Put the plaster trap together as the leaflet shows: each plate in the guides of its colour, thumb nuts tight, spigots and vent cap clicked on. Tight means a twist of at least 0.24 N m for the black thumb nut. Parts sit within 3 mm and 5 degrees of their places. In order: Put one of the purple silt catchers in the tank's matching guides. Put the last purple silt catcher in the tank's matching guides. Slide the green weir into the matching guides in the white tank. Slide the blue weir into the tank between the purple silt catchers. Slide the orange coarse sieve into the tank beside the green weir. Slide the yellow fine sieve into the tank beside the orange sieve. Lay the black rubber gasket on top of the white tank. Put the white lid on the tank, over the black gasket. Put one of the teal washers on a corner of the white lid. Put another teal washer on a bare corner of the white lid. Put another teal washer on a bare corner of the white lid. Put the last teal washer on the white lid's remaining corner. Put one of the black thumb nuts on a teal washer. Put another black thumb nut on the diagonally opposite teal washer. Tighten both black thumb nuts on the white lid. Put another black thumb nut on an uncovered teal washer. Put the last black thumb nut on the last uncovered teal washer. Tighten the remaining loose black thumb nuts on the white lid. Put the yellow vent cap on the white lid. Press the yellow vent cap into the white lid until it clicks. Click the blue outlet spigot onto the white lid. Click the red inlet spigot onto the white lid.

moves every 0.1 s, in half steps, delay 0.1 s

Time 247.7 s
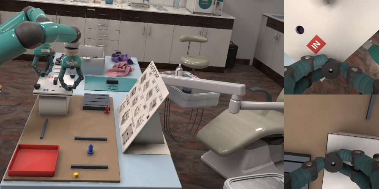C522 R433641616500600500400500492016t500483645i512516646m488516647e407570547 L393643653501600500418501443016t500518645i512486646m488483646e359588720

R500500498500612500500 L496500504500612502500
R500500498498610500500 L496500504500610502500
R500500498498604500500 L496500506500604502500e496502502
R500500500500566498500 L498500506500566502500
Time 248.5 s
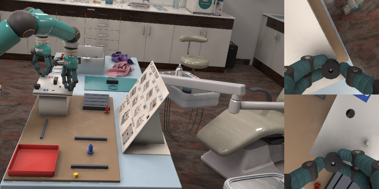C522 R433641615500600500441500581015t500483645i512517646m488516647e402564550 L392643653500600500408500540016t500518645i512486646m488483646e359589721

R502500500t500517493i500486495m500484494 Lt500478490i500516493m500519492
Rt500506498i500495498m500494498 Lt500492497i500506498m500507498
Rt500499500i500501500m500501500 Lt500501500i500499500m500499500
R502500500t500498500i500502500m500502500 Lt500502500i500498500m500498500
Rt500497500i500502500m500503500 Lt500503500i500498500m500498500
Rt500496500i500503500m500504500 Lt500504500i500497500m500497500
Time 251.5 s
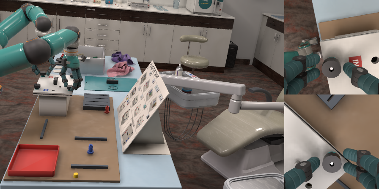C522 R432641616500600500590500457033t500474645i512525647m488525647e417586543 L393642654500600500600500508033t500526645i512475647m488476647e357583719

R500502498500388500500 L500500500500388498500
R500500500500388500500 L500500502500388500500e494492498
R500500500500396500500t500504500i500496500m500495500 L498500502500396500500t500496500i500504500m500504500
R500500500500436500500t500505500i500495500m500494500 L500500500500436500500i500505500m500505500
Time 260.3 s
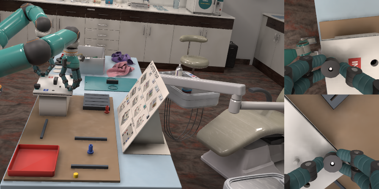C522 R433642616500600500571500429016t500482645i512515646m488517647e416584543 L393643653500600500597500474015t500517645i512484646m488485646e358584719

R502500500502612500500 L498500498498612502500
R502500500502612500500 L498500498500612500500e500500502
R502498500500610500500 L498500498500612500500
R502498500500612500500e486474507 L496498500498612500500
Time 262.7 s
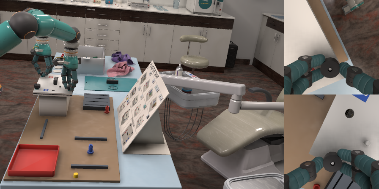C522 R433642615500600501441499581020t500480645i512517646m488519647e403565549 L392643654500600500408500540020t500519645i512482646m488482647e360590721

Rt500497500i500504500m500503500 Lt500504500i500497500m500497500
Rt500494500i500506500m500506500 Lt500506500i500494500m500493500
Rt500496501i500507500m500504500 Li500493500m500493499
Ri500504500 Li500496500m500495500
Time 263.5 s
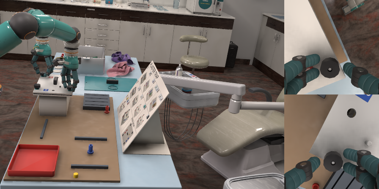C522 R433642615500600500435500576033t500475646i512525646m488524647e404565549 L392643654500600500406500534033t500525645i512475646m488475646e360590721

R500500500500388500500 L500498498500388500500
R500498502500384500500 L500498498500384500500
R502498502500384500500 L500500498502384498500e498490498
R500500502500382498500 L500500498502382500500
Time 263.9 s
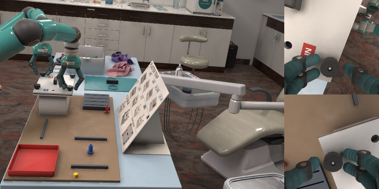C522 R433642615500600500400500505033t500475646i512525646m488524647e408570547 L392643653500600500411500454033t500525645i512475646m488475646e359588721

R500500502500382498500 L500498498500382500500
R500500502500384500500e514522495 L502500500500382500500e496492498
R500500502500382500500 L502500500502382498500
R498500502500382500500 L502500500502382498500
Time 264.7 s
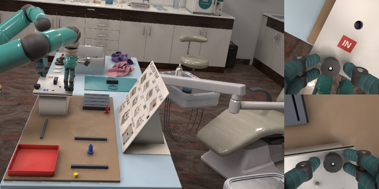C522 R433641616500600500523500403033t500475646i512525646m488524647e415582543 L393643653500600500569500427033t500525645i512475646m488475646e358584720

R498502500500382500500 L502500502502382500500
R498500500500382500500e508516496 L502500502502382500500e496490498
R498500498500384500500 L500500502500384500500
R498498500500384500500 L500500502500382498500
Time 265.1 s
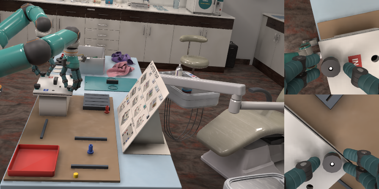C522 R432641616500600500590500456033t500475646i512525646m488524647e417586543 L393643653500600500600500506033t500525645i512475646m488475646e357583719

R500502500500384500500 L500502502502384500500
R500500500502384500500 L500500500502384500500e496490498
R500502498500382500500e504514496 L498500500500382500500
R500500498500390498500t500505500i500496501m500495500 L498498500500390500500t500497500i500503500m500504500
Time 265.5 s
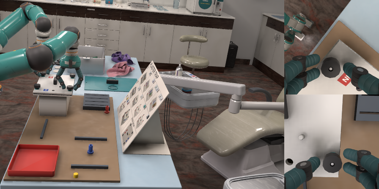C522 R432642616500600501596500529033t500475646i512525646m488524647e418590542 L393643654500600500568500573033t500525645i512475646m488475646e357583719

R500500500500430500500t500506500i500495500m500494500 L498500502500430500500i500504500
Rt500506500i500495500 Lt500496500i500504500m500504500
R502500500500496500500t500506500i500494500m500494500 Lt500496500i500504500m500504500
Rt500501500i500495500m500494500 Li500504500m500504500
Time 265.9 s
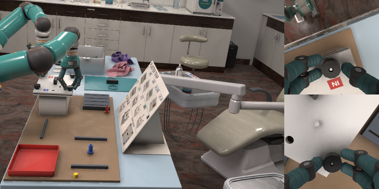C522 R432642615500600500575500566022t500480646i512520647m488519647e419592542 L393643654500600500532500595025t500521645i512479646m488480646e356582719

Ri500495500m500497500 Lt500496500i500504500m500504500
Rt500500499i500494500m500499499 Lt500501500i500504500m500504500
Rt500503499i500499500m500497499 Li500504500m500499500
Rt500515495i500492497m500489496 Lt500495499i500503499m500504499
Rt500525490i500484493m500481493 Lt500483494i500511496m500513496
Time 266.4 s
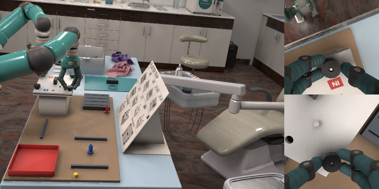C522 R433642615500600500575500566021t500479646i512516647m488517647e419592542 L393643654500600500533500595022t500522645i512483647m488482647e356582719

Rt500524489m500481492 Lt500478491i500515494m500517494
Ri500484493m500481492 Li500515494
R500498500500508500500 L500498500500506500500t500479491i500516494m500517493
R500498500500546500500t500525488i500482492m500478491 L500498498500544500500
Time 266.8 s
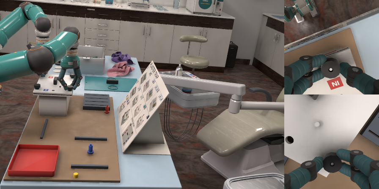C522 R432642615500600500576500565017t500481646i512515646m488517647e419592542 L393643654500600500533500594017t500518645i512485646m488484646e356582719

R500500500500586500500t500526487i500481491m500477490 L502500498500586500500t500478491
R500500500500606500500i500481492e494480502 L502500498500606500500t500478490i500516493m500517493e504502500
R500498500500612500500 L502498498500612500500t500475488i500519492m500520492
R500498500500612500500t500526487 L500500498500612500500t500473486i500521491m500522490
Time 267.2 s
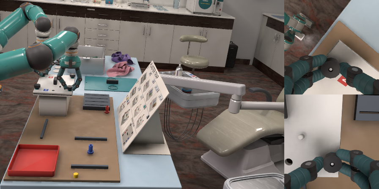C522 R432642616500600500600500508016t500482645i512515646m488517647e418590542 L393643654500600500582500557016t500518645i512485646m488484646e357583719

R500500500500610502500t500529485i500479491m500475489 L500500498498612500500t500472485i500521490
R500500502500610502500t500530484i500478490m500474488e492478502 L500498498498612500500e500500498
R500498502500612500500 L500498496500610500500
R500500500500612500500 L498500496500610500500
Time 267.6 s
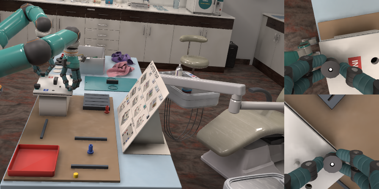C522 R433642616500600500573500432016t500482645i512514646m488517647e417586543 L393643654500600500598500478016t500517645i512485646m488484646e357584720

R500500500500610500500 L498500498500612500500
R500498502500610500500 L498498498500612500500
R500498502500612500500e488474503 L496498498500612500500e500502500
R500500500502612500500 L496500498498612502500
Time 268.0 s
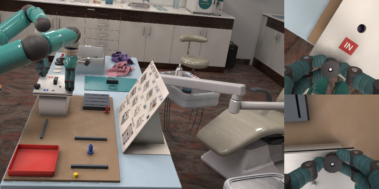C522 R433642616500600500500500400016t500482645i512514646m488517647e415582544 L393643653500600501550500413015t500517644i512485646m488484646e359585720

R500500500500610498500 L496500498498612502500
R500500502500610500500 L496498500500610500500
R500500502500612500500e484474507 L496498500500610500500e498502502
R502500500500610500500 L496500500498610502500
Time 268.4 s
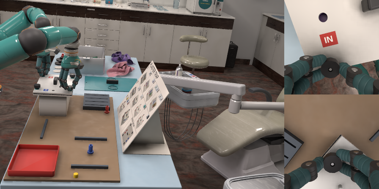C522 R433642616500600500419500441016t500482645i512515646m488517647e411575545 L393643653500600501460501408015t500517644i512485646m488484646e359587720

R502500500500610500500 L496500502498612502500
R502500500500612498500 L498500502498614500500
R502500500500612498500e479470511 L498500502500612500500e500502502
R502500500500612500500 L498500502500610502500
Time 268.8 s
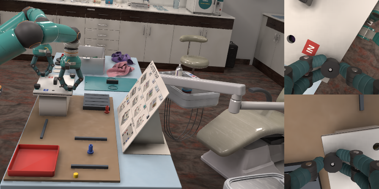C522 R433642615500600500402500518016t500482645i512514646m488517647e408570547 L392643653501600500406501467015t500517644i512485646m488484646e359588721

R502500500500606500500 L498500502500604502500
R502500500500568498500 L498500502500566502500
L500500500500526500500
R502500500500504500500
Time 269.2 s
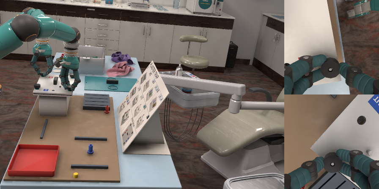C522 R433642615500600500422500563015t500483645i512514646m488517647e405567548 L392643653500600500401500515015t500517644i512485646m488484646e360589721

hold
R502500500500506500500 L500500500500504502500
R502500500500526500500 L500498500500522502500
R502500500500548500500 L500500502500544500500
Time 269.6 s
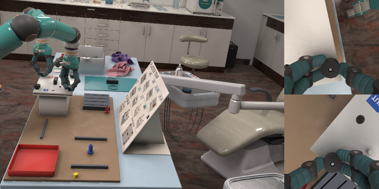C522 R433642615500600500428499569015t500483645i512514646m488517647e405566548 L392643653500600500403500522015t500517644i512485646m488484646e360589721

R502500500500558498500 L500500502500554500500e496498500
R502500500498562498500 L500498500500556500500
R502500500498562500500e483484515 L500498500500556502500
R504498500500558500500 L500500500500552502500
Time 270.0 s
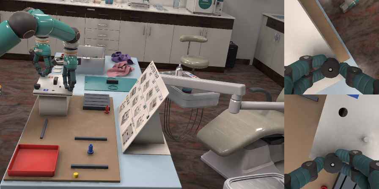C522 R432642615500600500463500593015t500483645i512513646m488517647e402564550 L392643654500600500418500558015t500517644i512485646m488485646e360589721

R504500500500538500500 L500500500500534500500
R504500500500516498500
Rt500528485m500473487
hold
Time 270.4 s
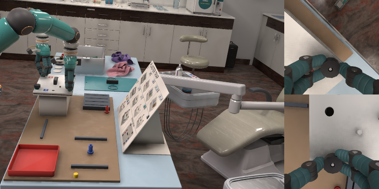C522 R432642615500600500478500597015t500483645i512513646m488517647e401562551 L392643654501600500427500569015t500517644i512484646m488485646e360590721

Lt500479491i500517494m500517493
Lt500493497i500506498m500506498
Lt500501500i500499500m500499500
Lt500502500i500498500m500498500
Lt500503500i500497500m500497500
L498500498500502502500t500504500i500497500m500495500
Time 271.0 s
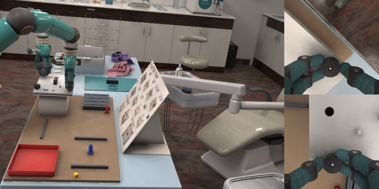C522 R432642615500600500478500597015t500483645i512513646m488517647e401562551 L393643654501600500428500569020t500520645i512481646m488483646e360589721

Lt500506500i500494500m500492500
Lt500504500i500495500m500492500
Lt500502501m500494500
Lm500498500
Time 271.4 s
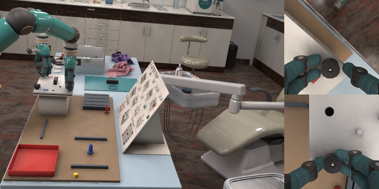C522 R432642615500600500478500597015t500483645i512513646m488517647e401562551 L392643654500600500428500570032t500525645i512476646m488476646e360589721

Rt500522490i500485493m500479491 L502498502m500501500
Rt500508497i500495498m500492498 L502480502t500501500
R506496500t500499500i500501500m500501500 L502460506500494500500
R506476500t500498500i500502500m500502500 L510450529498476500500
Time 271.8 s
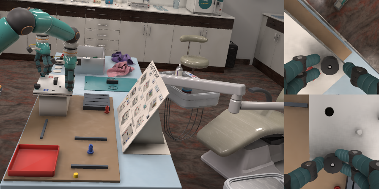C522 R432642615500600500478500598017t500481645i512513646m488518647e401562551 L392639654500600500427500568033t500526645i512475646m488475646e359589721

R506458494500500500500t500497500i500503500m500502500 L519452553500458500500
R512458469500488500500t500496499i500503499m500503499 L521462557500454500500
R516478437500476502500t500495500i500508500m500506500e516504433 L516474543500464500500
R523500407500464502500t500496500e523514409 L509486523500480500500
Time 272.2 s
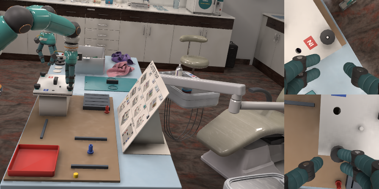C522 R434635611500600500473500596023t500478645i512517646m488521647e400560548 L396631664500600499412500547033t500526645i512475646m488476646e354588723

R528520393500458502500m500502500 L504496506
R528528389500456502500 L500498500502498500500
R526530387498456502500i500500501m500498499
R526528389498456500500t500501500i500499500m500499499 L500500500
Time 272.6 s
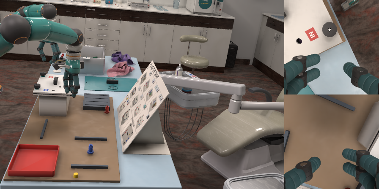C522 R439639588499600501445499583031t500475645i512524646m488524647e404564527 L397630666500600500409500541033t500526645i512475646m488476646e352589724

R526528389500456500500t500499500i500499500
R528528389500456502500t500503499i500497499m500497499
R528528387500456502500t500502500i500499500m500499500e488530423
R528528387500456502500t500504499i500497499m500498499
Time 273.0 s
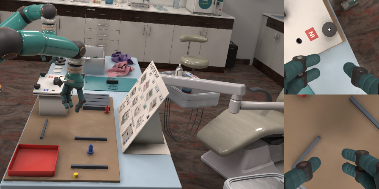C522 R445645564498600500421498561029t500476645i512522646m488522646e403570508 L397630666500600500409500541033t500526645i512475646m488476646e352589723

R526528391500456502500t500501501i500499500m500500501
R528530389500454502500t500502500i500497500m500498500
R528528387500454500500t500500501i500500501m500499501
R528528389500456500500t500503500i500498500m500498500e479526453
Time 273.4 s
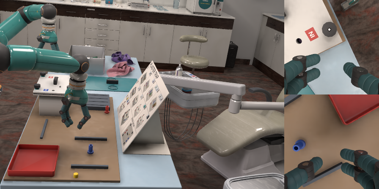C522 R452652537496600500404497527024t500479645i512520646m488520646e398580489 L397630666500600500409500541033t500526645i512475646m488476646e352589723

R528526389500456500500t500499500i500501500m500501500
R528528389500454502500t500500501i500499500m500499500
R528528389500456502500t500499500
R528528393500458502500
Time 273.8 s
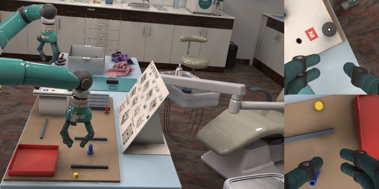C522 R457657516496600499400496499024t500479646i512520647m488520646e395585483 L397630666500600500409500541033t500526645i512475646m488476646e352589723

R523526403500460500500
R516532431500470500500
R508534460500482500500
R503524484i500501500m500501500
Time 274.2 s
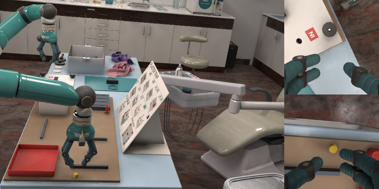C522 R461665497495600499404495473023t500479645i512519647m488519646e394591478 L397630666500600500409500541033t500526645i512475646m488476646e352589723

hold
hold
hold
R500514504e502496504
R498528506
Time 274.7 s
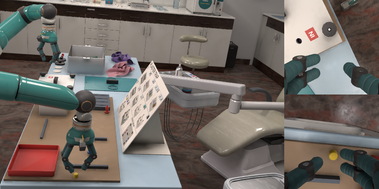C522 R461666496495600499404495473024t500479645i512520647m488520646e394592478 L397630666500600500409500541033t500526645i512475646m488476646e352589723

R496534506
R496532502t500503500i500496500m500496500
R498520500t500510500i500495500m500490500
Ri500495500m500495500
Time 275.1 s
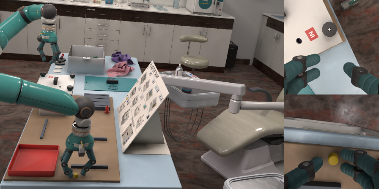C522 R461672497495600499404495473023t500479645i512520647m488520646e395593478 L397630666500600500409500541033t500526645i512475646m488476646e352588723

Rt500505500i500495500m500495500
Rt500504500i500495500m500497500
Rt500502499i500499499m500499499
Rt500507498i500497499m500496499
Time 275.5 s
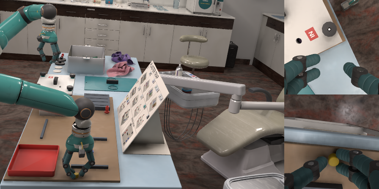C522 R461673498496600499404496473011t500485646i512514647m488513647e395593478 L397630666500600500409500541033t500526645i512475646m488476646e352588723

Rt500512495i500493497m500492497
Rt500514494i500491497m500490497
hold
R498502500i500491497
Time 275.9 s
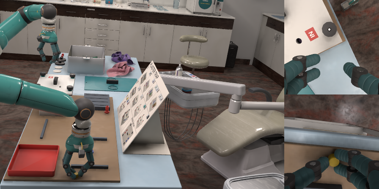C522 R461673497496600499404495473005t500489644i512512646m488510646e395593478 L397630666500600500409500541033t500526645i512475646m488476646e352589723

Rt500511496m500493497
R498498500
R500478502t500510496i500492497
R499454512
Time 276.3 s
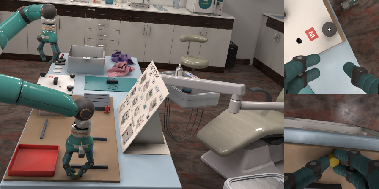C522 R461673497495600499404495473004t500489645i512512646m488509646e395593478 L397630666500600500409500541033t500526645i512475646m488476646e352589723

R487448547t500509496i500493497m500494497
R471456587t500508497m500495498
R464464608t500507497i500494497e505470520
R463466616e511470527
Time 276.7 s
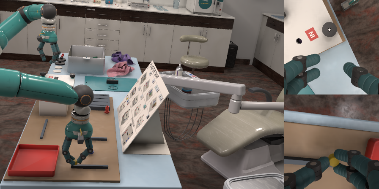C522 R457662510495600499404495473005t500489645i512512646m488510646e394587480 L397630666500600500409500541033t500526645i512475646m488476646e352589723

R461468616e516472533
R459470616e520472539
R461472616e523474545
R461470618e525470553
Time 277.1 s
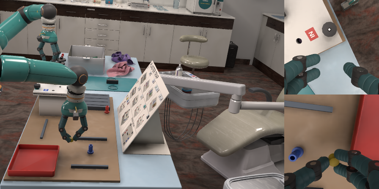C522 R449656535495600498404495473005t500489645i512512646m488510646e398581489 L397630666500600500409500541033t500526645i512475646m488476646e352589723

R461468616e525470559
R459468616e524470565
R459470616e524472573
R461468616e520470579
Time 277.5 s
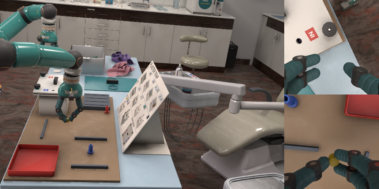C522 R440649561495600498404495473005t500489645i512512646m488510646e403574503 L397630666500600500409500541033t500526645i512475646m488476646e352588723

R461470616e517474583
R461470616e513476587
R461470616e509478591
R462470614t500508496i500493497m500493497
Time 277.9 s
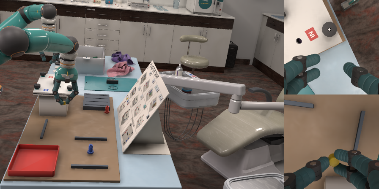C522 R432643586495600498404495473005t500489645i512512646m488510646e407569522 L397630666500600500409500541033t500526645i512475646m488476646e352589723

R461470616
R461470616
R462470614t500509496
R464476604t500510496i500492497m500492497
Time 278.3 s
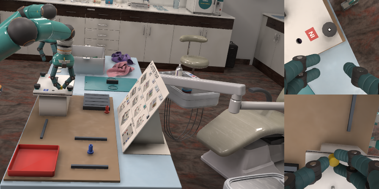C522 R423636611495600498404495473005t500489645i512512645m488510646e406567544 L397630666500600500409500541033t500526645i512475646m488476646e352589723

R474494579e484500571
R483512547
R493514520
hold
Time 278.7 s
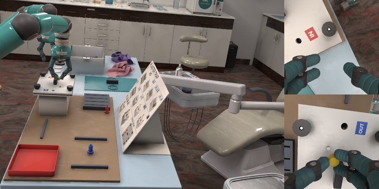C522 R418635626495600498404495473004t500489645i512512645m488510646e404568555 L397630666500600500409500541033t500526645i512475646m488476646e352589723

hold
R500500500
R502502500
R506512494
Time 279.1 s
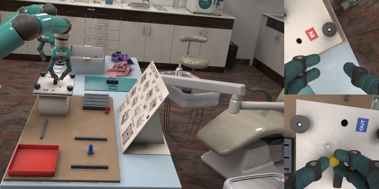C522 R418636626495600498404495473004t500489645i512512645m488510646e404568555 L397630666500600500409500541033t500526645i512475646m488476646e352589723

R513522489500500502500
R513524489
R511522491
R506520494
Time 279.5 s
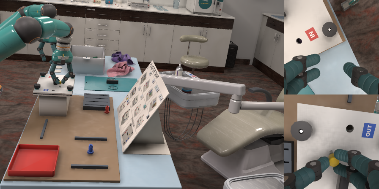C522 R420640624494600498404494473004t500489645i512512645m488510646e406569554 L397630666500600500409500541033t500526645i512475646m488476646e352589723

R502516498t500507497i500494498m500494498
R500508500t500501500i500499500m500499500
Rt500497501i500502501m500503501
Rt500496500i500503500m500504500
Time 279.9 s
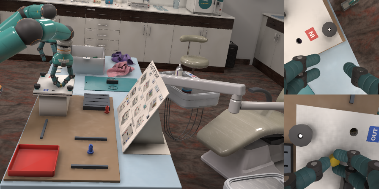C522 R421642623494600498404494473002t500490645i512511646m488508645e407571553 L397630666500600500409500541033t500526645i512475646m488476646e352589723

Rt500495500i500504500m500505500
Rt500495500i500504500m500506500
Ri500504499
hold
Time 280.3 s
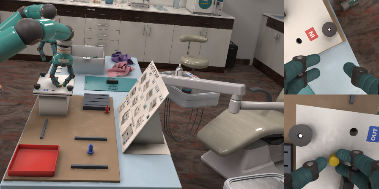C522 R421642623494600498404494473014t500484645i512516646m488514646e407571553 L397630666500600500409500541033t500526645i512475646m488476646e352589723

R500498500t500498500i500501500m500503500
R500488500m500502501
R498476500t500503501i500499502m500498501
R490478497502500494500i500498501
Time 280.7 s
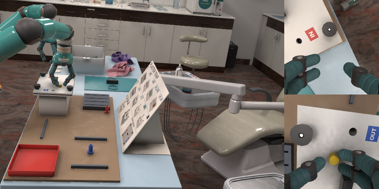C522 R421641623494600498404494473017t500482645i512517646m488517646e406570553 L397630666500600500409500541033t500526645i512475646m488476646e352589723

R484488495503500488500i500497500m500496500
R488494495503500490500t500505500i500495500m500495500
R496498498t500506500i500495500m500495500
Rt500506500i500496500m500495500
